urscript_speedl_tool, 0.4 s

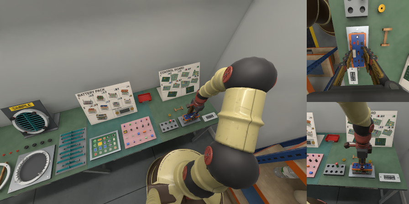R 322 839 435, 1 100 -2, -32 3 95, 38. Base. Camera 941, 0 83 56, 100 0 0

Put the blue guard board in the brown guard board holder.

speedl(in_tool([0.001, 0.000, -0.012, 0.01, 0.00, 0.00]), a=5)
rq_move(191)
set_base([0.000, 0.000, 0.000])
